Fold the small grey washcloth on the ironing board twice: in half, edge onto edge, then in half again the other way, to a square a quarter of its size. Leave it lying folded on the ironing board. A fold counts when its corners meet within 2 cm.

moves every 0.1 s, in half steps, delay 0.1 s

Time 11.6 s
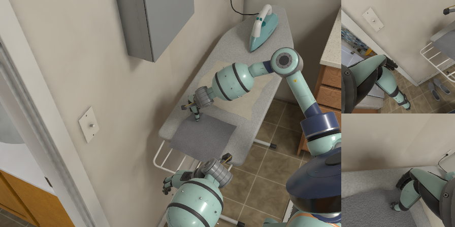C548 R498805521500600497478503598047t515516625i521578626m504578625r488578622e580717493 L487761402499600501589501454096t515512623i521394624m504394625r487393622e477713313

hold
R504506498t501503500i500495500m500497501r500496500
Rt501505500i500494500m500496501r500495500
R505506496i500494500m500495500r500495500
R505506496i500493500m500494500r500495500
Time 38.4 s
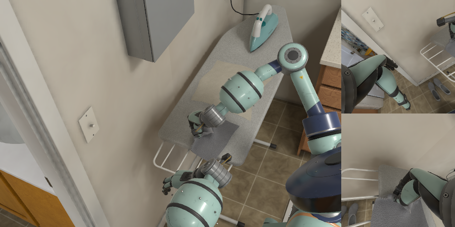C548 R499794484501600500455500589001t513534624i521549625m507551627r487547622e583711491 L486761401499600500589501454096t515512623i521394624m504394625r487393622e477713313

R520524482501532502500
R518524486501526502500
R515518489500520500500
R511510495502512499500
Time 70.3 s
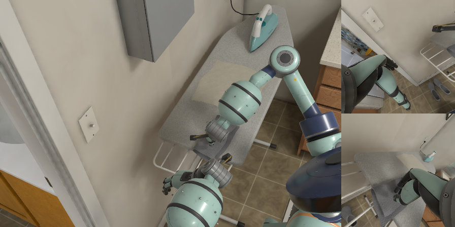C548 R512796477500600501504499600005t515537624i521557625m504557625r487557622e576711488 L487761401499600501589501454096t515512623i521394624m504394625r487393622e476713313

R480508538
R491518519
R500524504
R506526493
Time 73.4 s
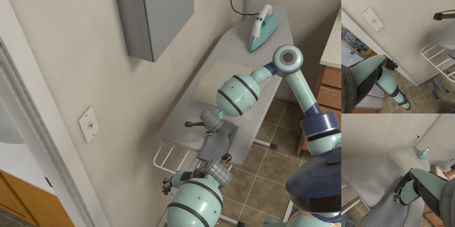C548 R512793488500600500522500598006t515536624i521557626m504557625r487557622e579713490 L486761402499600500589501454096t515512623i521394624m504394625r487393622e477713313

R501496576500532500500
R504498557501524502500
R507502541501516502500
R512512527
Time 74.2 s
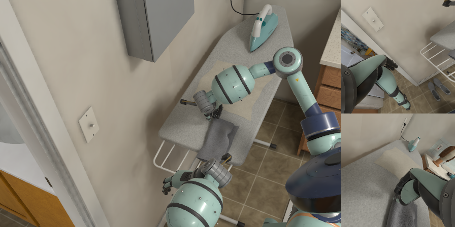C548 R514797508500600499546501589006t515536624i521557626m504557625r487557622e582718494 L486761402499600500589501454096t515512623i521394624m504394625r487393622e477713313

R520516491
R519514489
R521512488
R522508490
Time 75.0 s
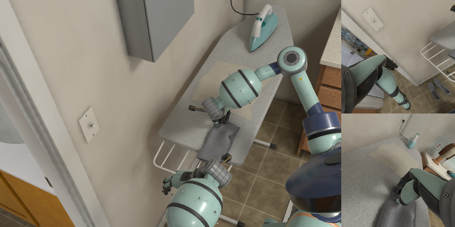C548 R522803505500600500546500589006t515536624i521557626m504557625r487557622e586719496 L486761402499600500589501454096t515512623i521394624m504394625r487393622e477713313

hold
hold
R504498498
hold
hold
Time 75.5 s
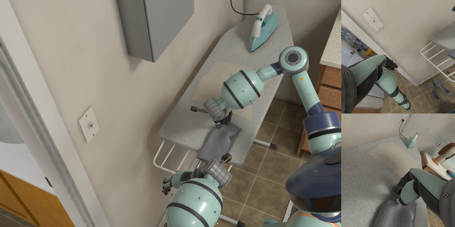C548 R523803504500600500546500589006t515536624i521557626m504557625r487557622e588720496 L486761402499600500589501454096t515512623i521394624m504394625r487393622e477713313

hold
hold
R504486498t500496501i500504500m500504501r500505500
R504474498t500492501i500508500m500508501r500508500
R507468497t500489500i500511500m500511500r500511500
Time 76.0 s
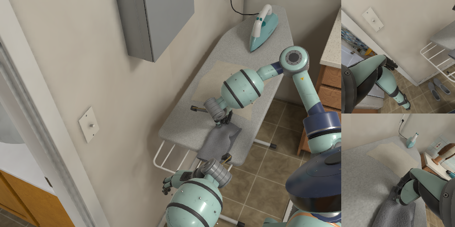C548 R523801504500600500546500589009t515535624i521559625m504559625r487559622e588719496 L486761402499600500589501454096t515512623i521394624m504394625r487393622e477713313

R512472497498502501500t500488500i500512500m500511500r500511500
R518484496495504504500t500489500i500511500m500511500r500510500
R524494496492506506500t500492500r500508500
R531502495489506505500
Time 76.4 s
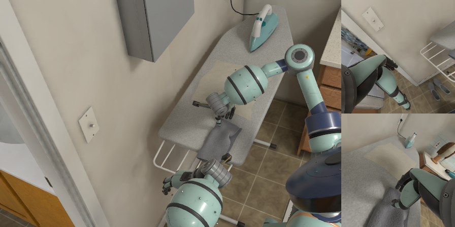C548 R526797504498600497547503588037t515521625i521573625m504573626r487573622e592718496 L486761401499600500589501454096t515512623i521394624m504394625r487393622e477713313

R531504495489506505500
R526506495490506507500
R520506495492506506500
R515508495
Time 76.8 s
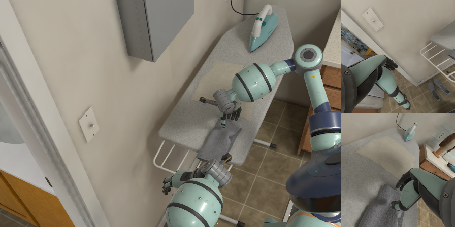C548 R531798503493599490551512585042t515518624i521575625m504575626r487576622e600721499 L486761402499600500589501454096t515512623i521394624m504394625r487393622e477713313

R512512497
R505516498
R504516498
hold
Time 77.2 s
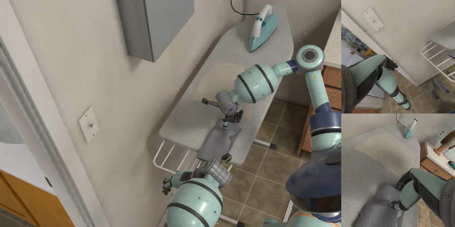C548 R532801502493599489552513585042t515518624i521575625m504575626r487576622e602722499 L486761402499600500589501454096t515512623i521394624m504394625r487393622e477713313

hold
hold
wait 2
R505502502
R506504504
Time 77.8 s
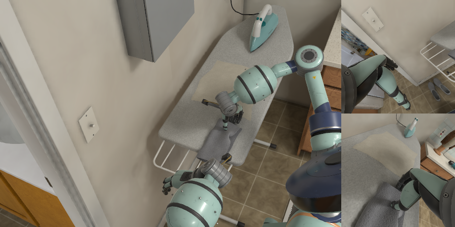C548 R532802502493599489552513585042t515518624i521575625m504575626r487576622e601723499 L486761402499600500589501454096t515512623i521394624m504394625r487393622e477713313

R506506504
R505506502
R504506500
R503506501
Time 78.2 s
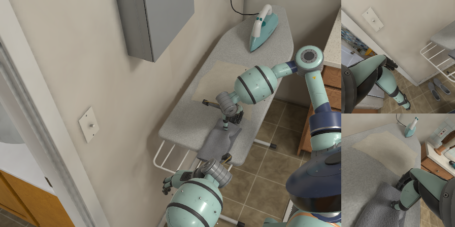C548 R533803503493599489552513585042t515518624i521575625m504575626r487576622e602723500 L486761402499600500589501454096t515512623i521394624m504394625r487393622e477713313

R502506499
R502504499
R504506498i500501500m500501500
hold
Rm500501500
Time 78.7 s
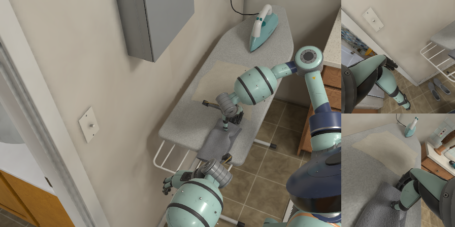C548 R533804503493599489552513585042t515518624i521575625m504575625r487576622e601724500 L487761401499600501589501454096t515512623i521394624m504394625r487393622e477713313

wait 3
R501504497501500497500
R501504497503500497500
Rt501501500m500501500
R504504498
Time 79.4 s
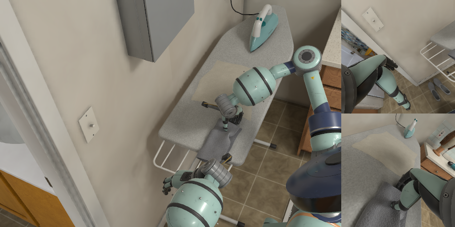C548 R532804503494599491552510585042t515518624i521575625m504575625r487576622e600723500 L486761401499600500589501454096t515512623i521394624m504394625r487393622e476713313

hold
Ri500501501
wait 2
R502504499502500499500
R502506499504500498500i500502500
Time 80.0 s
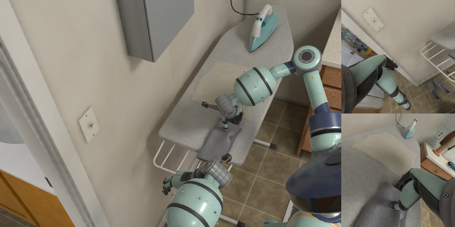C548 R532804503494599492552510585042t515519624i521575626m504576625r487576622e600723499 L487761401499600501589501454096t515512623i521394624m504394625r487393622e477713313

R504504498503500497500t501500500
R504504498
hold
hold
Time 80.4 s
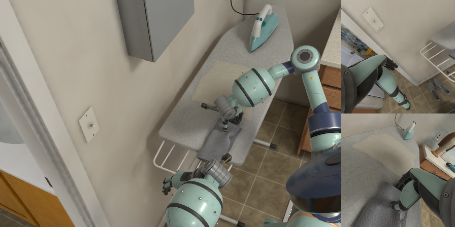C548 R532804503496600493552508585042t515519624i521575626m504576625r487576622e598722499 L487761401499600501589501454096t515512623i521394624m504394625r487393622e477713313

Rt500501500i500499500m500499500r500498500
R502506499496500502500t500504500i500495500m500495500r500494500
R501506497493500503500
R500506496t500504500m500495500r500494500
R499506494t500504500i500494500m500495500r500494500
R499504492498500501500t500504500i500494499r500494500
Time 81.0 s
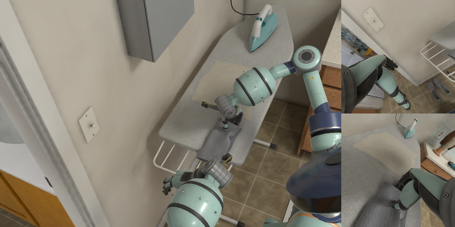C548 R532804503494599491552511585038t515520624i521575626m504571625r487571622e599723499 L487761401499600501589501454096t515512623i521394624m504394625r487393622e477713313

R499504492t500504500i500493499m500495500r500494500
R499502494t500504500i500494500m500495500r500494500
R501502493t501504500r500494500
R501502493t501504500i500496500m500495500r500494500
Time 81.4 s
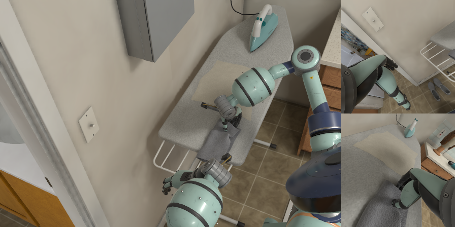C548 R531804502494599491552511585027t514525624i521568625m504565625r487563622e599722499 L486761402499600500589501454096t515512623i521394624m504394625r487393622e476713313

R500504491t501505500i500493500m500495500r500494500
R499504492t500505500m500495500r500494499
R499504492t501505500i500493500m500495500r500494499
R499504494t501505500i500492499m500495500r500494500
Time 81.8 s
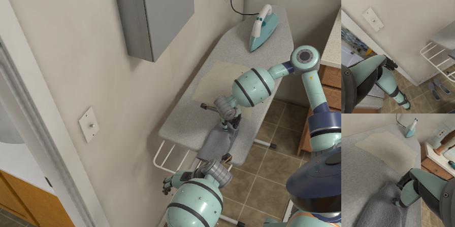C548 R531804500494599491552511585017t514529624i521564626m504560625r487556622e598722499 L487761401499600500589501454096t515512623i521394624m504394625r487393622e477713313

R499504494t501505500i500492499m500495500r500495500
R499504494t501505500i500492499m500494500r501495500
R499504494t501505500i500493500m500494500
Rt500506500i500493499m500493499
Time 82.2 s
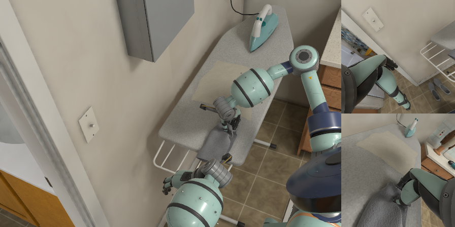C548 R530804499494599490552512585009t514533624i521558626m504556626r487550622e597722499 L487761401499600500589501454096t515512623i521394624m504394625r487393622e477713313

Rt500502500i500492499m500492499
R501504497t500508498i499493498m501495498
Rt502521493i498486495m501492496
Rt504533486i498480491m501489493
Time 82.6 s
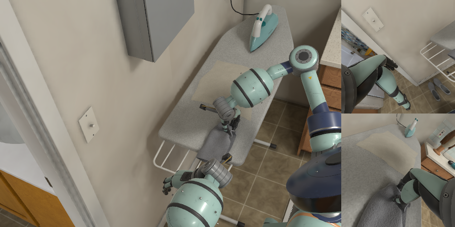C548 R530804499494599490552511585004t515534625i522553626m503552627r488549622e596721499 L487761401499600500589501454096t515512623i521394624m504394625r487393622e477713313

Rt504536483i498479490m501487493
Ri499479490
R503498501
R507490506
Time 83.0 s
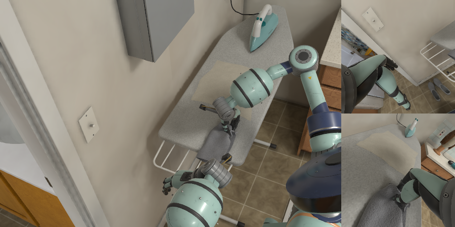C548 R530804499494599490552512585000t515537625i521551626m503551627r488549622e596721499 L487761401499600500589501454096t515512623i521394624m504394625r487393622e476713313

R511484510
R512478512
R513474514
R512474512
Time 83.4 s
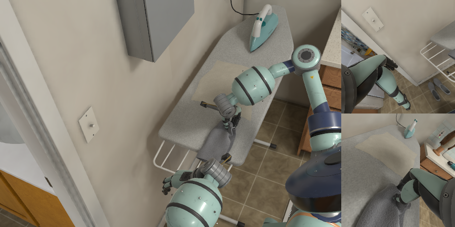C548 R531801501494599490552512585000t515537625i521551626m503551626r488548622e599721499 L486761402499600500589501454096t515512623i521394624m504394625r487393622e477713313

R511478510
R507488506
hold
hold
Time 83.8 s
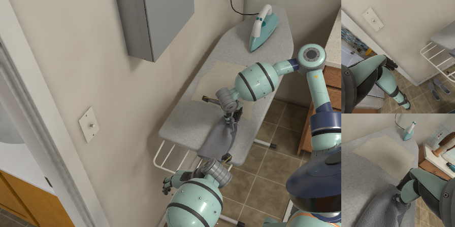C548 R533797503494599490552512585000t515537625i521551626m503551626r488548622e602721499 L486761402499600500589501454096t515512623i521394624m504394625r487393622e477713313

R504498498
hold
R505496502
R513490514
R521484528
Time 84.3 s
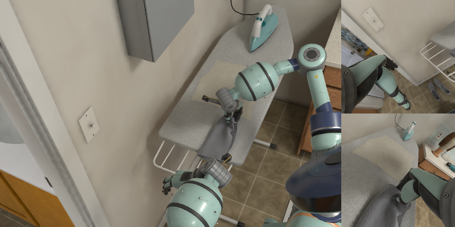C548 R533797504494599490552511585000t515537625i521551626m503551626r488548622e603721499 L486761402499600500589501454096t515512623i521394624m504394625r487393622e477713313

R526482534
R526482534
R525484531
R520486524
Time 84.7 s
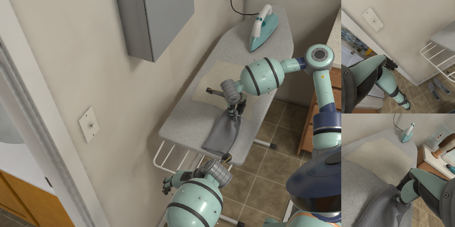C548 R537794511494599490552512585000t515537625i521551626m503551626r488548622e609722499 L487761402499600500589501454096t515512623i521394624m504394625r487393622e477713313

hold
R506496504
hold
hold
hold
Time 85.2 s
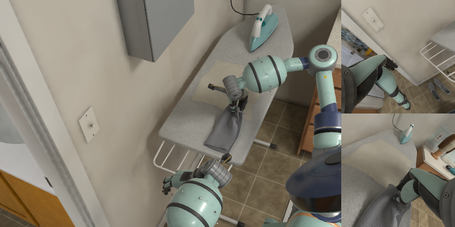C548 R539793514494599490552512585000t515537625i521551626m503551626r488548622e612723500 L486761402499600500589501454096t515512623i521394624m504394625r487393622e477713313

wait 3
R495490474505502498500
R484482450510502493500e432468489
R474480437511502491500
R472482432511502491500
